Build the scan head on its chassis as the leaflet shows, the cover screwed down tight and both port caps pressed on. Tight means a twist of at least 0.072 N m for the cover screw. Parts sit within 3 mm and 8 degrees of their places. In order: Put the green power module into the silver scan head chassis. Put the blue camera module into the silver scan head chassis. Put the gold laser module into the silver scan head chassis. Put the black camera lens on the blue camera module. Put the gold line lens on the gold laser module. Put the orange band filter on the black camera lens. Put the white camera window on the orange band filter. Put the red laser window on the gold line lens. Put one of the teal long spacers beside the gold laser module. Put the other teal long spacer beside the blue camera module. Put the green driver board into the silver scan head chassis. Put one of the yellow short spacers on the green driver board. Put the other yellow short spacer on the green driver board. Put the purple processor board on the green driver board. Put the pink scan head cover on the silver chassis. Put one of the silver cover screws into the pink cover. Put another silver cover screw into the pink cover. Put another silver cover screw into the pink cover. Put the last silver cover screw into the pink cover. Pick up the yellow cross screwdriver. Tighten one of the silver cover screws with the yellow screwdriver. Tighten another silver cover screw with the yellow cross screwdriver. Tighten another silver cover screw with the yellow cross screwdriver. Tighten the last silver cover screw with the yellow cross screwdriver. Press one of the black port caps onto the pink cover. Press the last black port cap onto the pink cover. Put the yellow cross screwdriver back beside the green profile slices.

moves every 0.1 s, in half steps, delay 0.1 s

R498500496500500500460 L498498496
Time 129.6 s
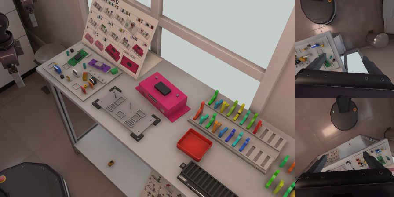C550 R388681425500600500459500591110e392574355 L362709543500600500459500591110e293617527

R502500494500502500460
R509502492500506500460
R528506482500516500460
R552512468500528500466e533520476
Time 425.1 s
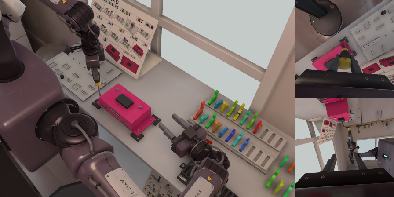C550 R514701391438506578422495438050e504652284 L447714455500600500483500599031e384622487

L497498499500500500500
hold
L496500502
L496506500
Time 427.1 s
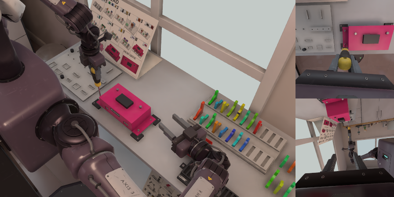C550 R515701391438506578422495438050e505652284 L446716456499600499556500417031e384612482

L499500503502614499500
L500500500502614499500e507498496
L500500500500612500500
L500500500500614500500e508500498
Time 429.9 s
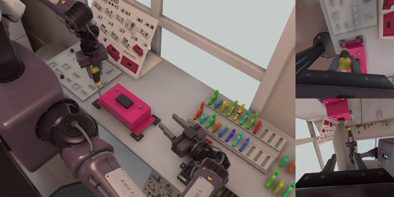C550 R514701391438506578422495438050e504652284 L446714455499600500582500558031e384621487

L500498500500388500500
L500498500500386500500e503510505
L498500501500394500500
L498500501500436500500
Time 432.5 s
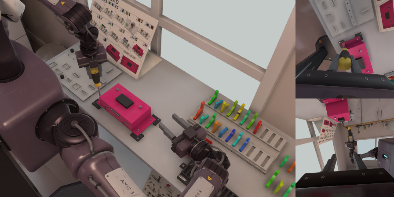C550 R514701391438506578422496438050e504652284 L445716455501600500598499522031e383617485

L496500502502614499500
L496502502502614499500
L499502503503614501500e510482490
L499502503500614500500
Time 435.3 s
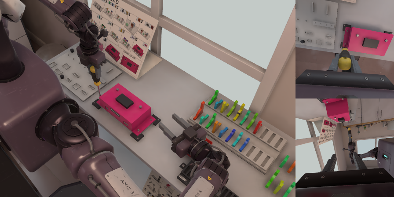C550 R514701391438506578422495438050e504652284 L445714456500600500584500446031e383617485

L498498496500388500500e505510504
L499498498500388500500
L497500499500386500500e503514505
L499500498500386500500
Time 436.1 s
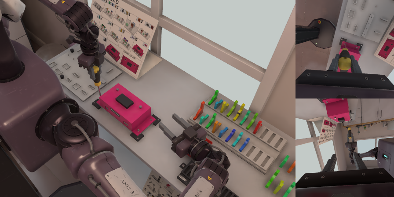C550 R514701391438506578422496438050e504652284 L446714455501600500541500591031e383620487

L498498501500394500500
L498500501500434500500
hold
hold
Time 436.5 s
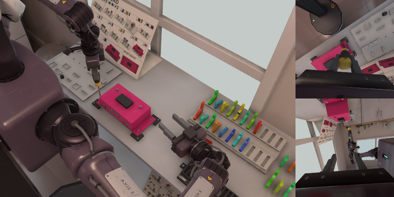C550 R514701391438506578422495438050e504652284 L446714455500600500481500598031e384622488

L497498499500500500500
hold
L497504499500498500500
L497510499500506500500
L497508499499546498500e503494496
L495502498499590498500e501486493
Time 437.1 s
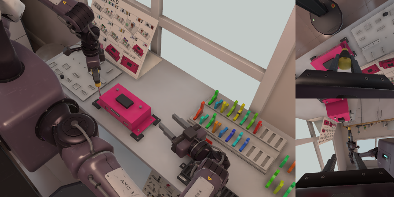C550 R514701391438506578422496438050e504652284 L447715455500600500482500598031e385623488

L494500497500610500500
L493500499500614500500e501486493
L493500499500614500500
L494500501500614500500e501486493
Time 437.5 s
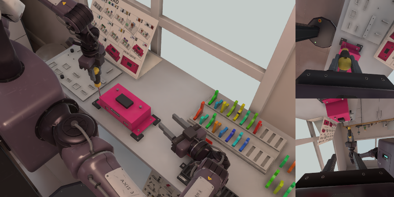C550 R514701391438506578422495438050e504652284 L446716455500600500555500583031e384619486

L494500501500614500500
L495500503500614500500e502484492
L495500503500614500500
L496500502500612500500e506482490
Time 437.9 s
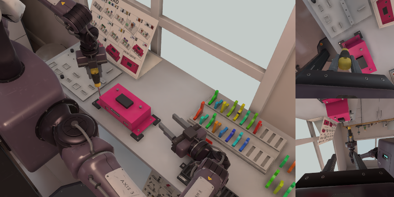C550 R514701391438506578422495438050e504652284 L446716455500600500599500512031e383616485

L496500502500612500500
L498500501500614500500
L499500503500614500500e509480486
L499500503500614500500
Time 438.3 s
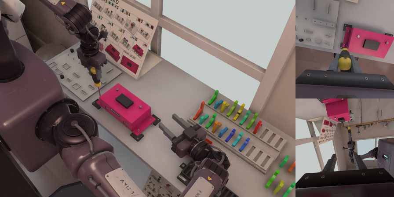C550 R514701391438506578422496438050e504652284 L446716456500600500574500432031e384613483

L498500501501614497500
L500500500501614497500
L500500500500614500500e506500499
L500500500500614500500
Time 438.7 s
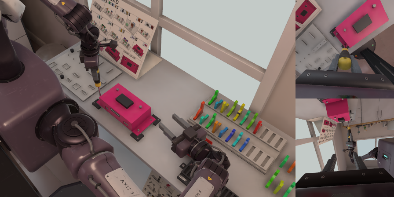C550 R514701391438506578422496438050e504652284 L446716456500600500496500400031e385609480

L500500500499614498500e502504504
L500500500499614498500
L501500497499614498500
L499498498499604498500e502500499
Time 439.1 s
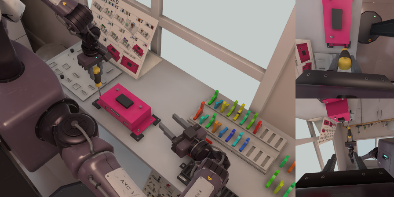C550 R514701391438506578422496438050e505652284 L447716456500600500421500439031e386609480

L498490496499560498500e495510507
L496482500499504498500e487512509
L494488501500448500500
L494496501500408500500
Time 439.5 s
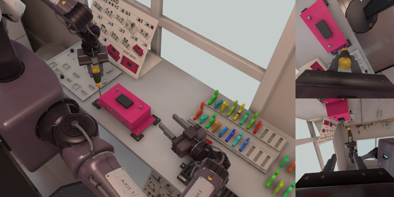C550 R515701391438506578422495438050e505652284 L447714456500600500402500478031e385609481

L494498501500392500500
L496498500500388500500e498516510
L496500500500388500500
L496500500500388500500
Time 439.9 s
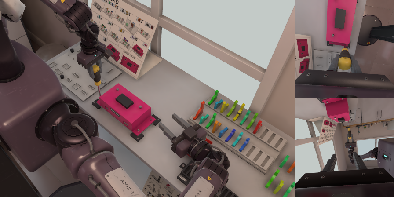C550 R514701391438506578422495438050e504652284 L446714456500600500445500417031e383613483

L495500498500388500500e500514509
L495498498500388500500
L495498498500388500500e501504502
L496500497500386500500
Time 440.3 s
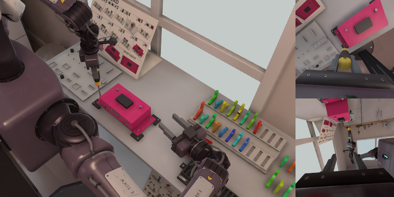C550 R514701391438506578422496438050e505652284 L446714456500600500526500403031e383617485

L498500496500388500500e505510504
L496500497500388500500
L496500497500388500500
L498498496500388500500e505512504
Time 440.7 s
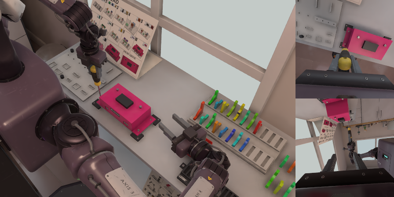C550 R514701391438506578422496438050e505652284 L446714456500600500590500457031e383619486

L498498496500388500500
L499498498500388500500e507494496
L499500498498388501500e506490494
L499500498500386500500
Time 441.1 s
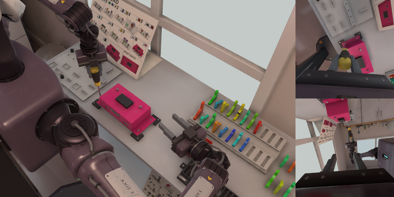C550 R514701391438506578422495438050e504652284 L446714455500600500592500539031e383620487

L498500501500386500500e505512504
L498498501500388500500e505494497
L498498501500388500500e504492495
L498498501500396500500
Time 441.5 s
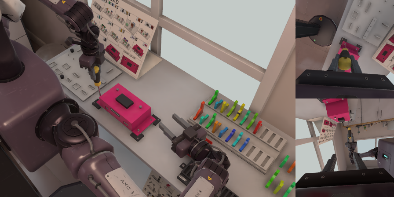C550 R514701391438506578422495438050e504652284 L446714455500600500530500595031e384620487

L498498501500436500500
L498500501499476498500
L497500499
hold
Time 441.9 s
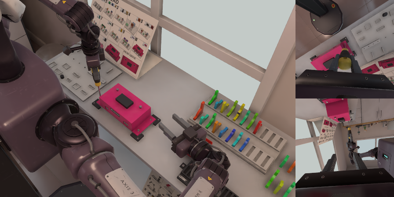C550 R515701391438506578422496438050e504652284 L447714455500600500480500598031e384622487

L497500499
L497506499501502502500
L497510499501510502500e512496498
L497506499500548500500e507490496
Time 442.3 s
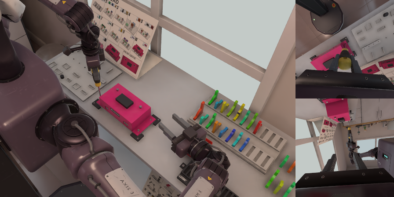C550 R514701391438506578422496438050e504652284 L447715455500600500480500598031e384622487

L495502498500588500500
L492500498500604500500e501486493
L493500499498608501500
L493500499498610501500
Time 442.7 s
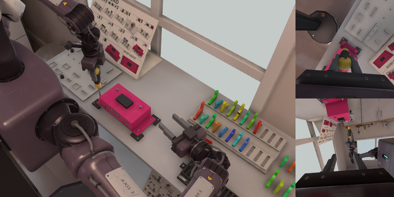C550 R514701391438506578422495438050e505652284 L446716455500600500534500594031e385619486

L493500499500610500500e502482492
L494500501500610500500
L495500503498608501500
L495500503498608501500e505484488
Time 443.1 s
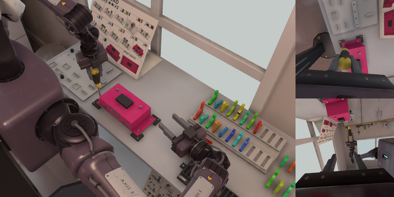C550 R514701391438506578422496438050e505652284 L446716455500600500593500537031e384616485

L495500503500610500500
L496500502500610500500
L496500502500610500500e510482488
L497500504500610500500
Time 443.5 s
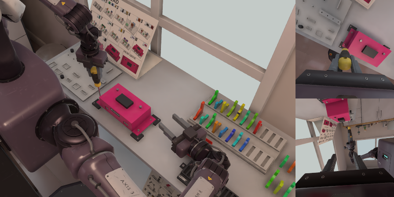C550 R514701391438506578422496438050e504652284 L446716456500600500590500457031e384613483

L498500501500610500500
L498500501500610500500
L500500500500608500500e505496497
L500500500499608498500
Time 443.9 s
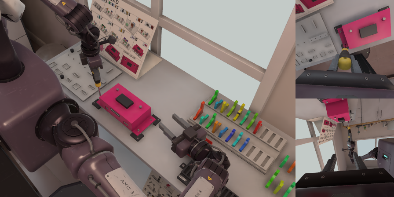C550 R514701391438506578422496438050e505652284 L446716456499600500528500404031e385609480

L500500500499610498500
L500500500499610498500e504506503
L500500500499602498500
L500500500499564498500
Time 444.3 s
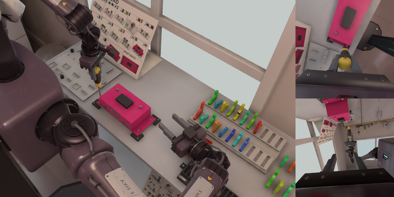C550 R514701391438506578422496438050e504652284 L446716456499600500448500414031e386609480

hold
hold
hold
L497500499500496500500
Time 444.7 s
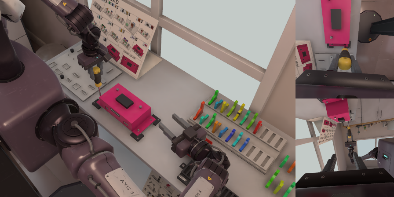C550 R514701391438506578422496438050e504652284 L447716456499600500427500432031e386608480

L497500499499492498500
L497500499499494498500
hold
hold
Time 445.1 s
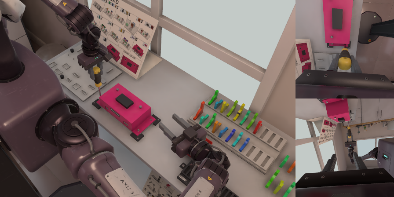C550 R514701391438506578422496438050e504652284 L447716456499600500429500429031e386609480

hold
L497500499499544498500
L499500498499590498500e502506504
L498500496499608498500
L499500498497602499500
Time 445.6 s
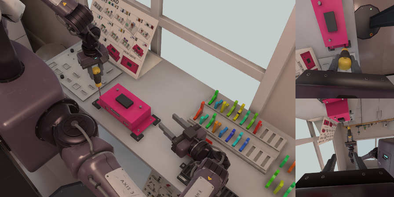C550 R514701391438506578422496438050e504652284 L447716456499600500410500457031e386609480

L499500498497562499500
L498500496500522500500
hold
hold
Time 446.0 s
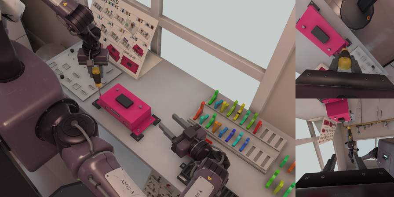C550 R514701391438506578422495438050e504652284 L447716456499600500400499504031e387607479

L496500500497494499500
L496500500497490499500
hold
hold
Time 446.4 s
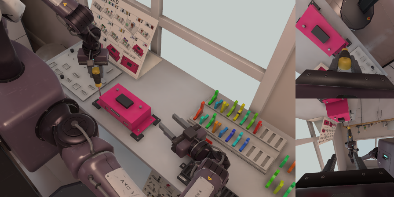C550 R514701391438506578422495438050e504652284 L447716456499600500400499501031e387608479

hold
L497490499500498500500
L496482500499490498500
L495486503499450498500
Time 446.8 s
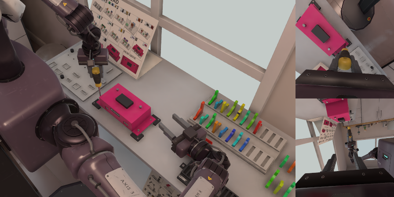C550 R515701391438506578422495438050e504652284 L447716456499600500400499500031e387607479

L495494503500410500500
L495500503500392500500
L496500500500388500500e501518511
L496500500500388500500
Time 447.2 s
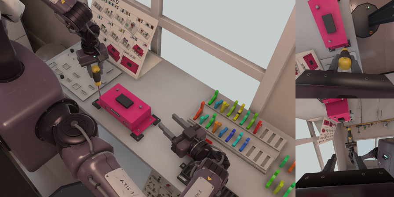C550 R514701391438506578422496438050e504652284 L446714456500600500416500446031e384610481

L495498498502388499500
L495498498500388500500e500516509
L495498498500388500500
L496500497500388500500
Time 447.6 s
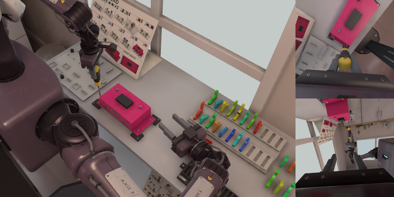C550 R514701391438506578422496438050e504652284 L446714456500600500486500401031e383614484

L495500498501388502500e504516507
L496500497500388500500
L496500497502388499500e503514505
L496500497500388500500
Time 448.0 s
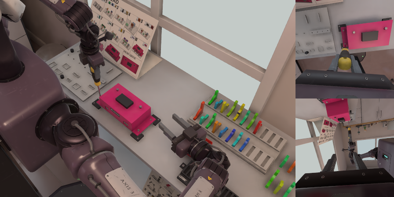C550 R514701391438506578422495438050e504652284 L446714456500600500566500424031e383618486

L496498497500386500500
L499498498500386500500e506510503
L499500498500388500500e507494496
L499500498500388500500e508490494
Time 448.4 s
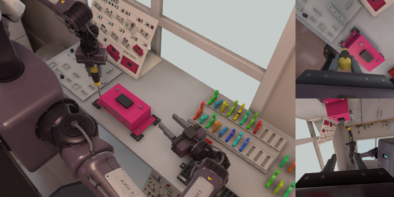C550 R514701391438506578422496438050e504652284 L446714455500600500600500500031e383621487

L499498498500388500500
L499498498500388500500e505512504
L498500501500388500500e507494496
L498500501500388500500e506490494
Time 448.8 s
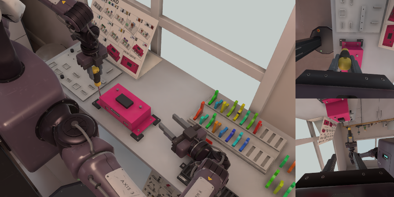C550 R514701391438506578422496438050e504652284 L446714455500600500565500576031e384621487

L500498500500394500500
L497498499500434500500
hold
L496500500500496500500
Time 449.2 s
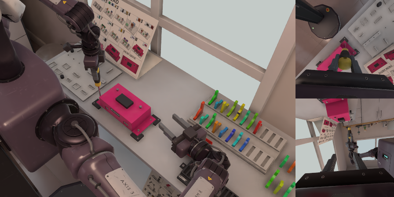C550 R515701391438506578422495438050e504652284 L447714455500600500501500600031e384621487

L497500499
hold
hold
hold
hold
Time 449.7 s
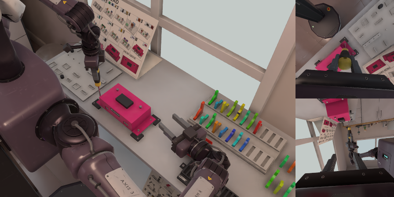C550 R514701391438506578422496438050e504652284 L447715455499600500499500600031e385621487

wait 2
L497506499
L496512500499508498500
L496508500499546498500e501496497
L495502498499588498500e501484493
L495500498500606500500
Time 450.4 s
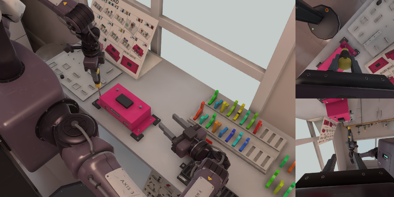C550 R514701391438506578422495438050e504652284 L446716455500600500514500599031e384621487

L493500499500602500500
L494500501500562500500
L496500500500522500500
hold
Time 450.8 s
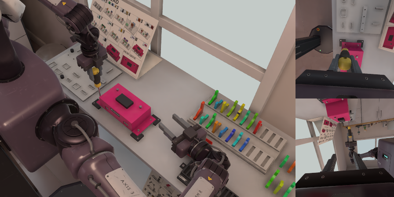C550 R515701391438506578422495438050e504652284 L446716455500600500572500569031e384619486

hold
L496500500500494500500
L496500500500490500500
hold
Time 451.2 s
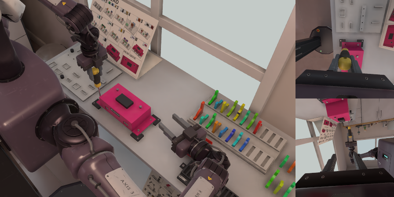C550 R514701391438506578422495438050e504652284 L446716455500600500572500569031e384619486

L497500499
hold
hold
L496500500500544500500e503488494
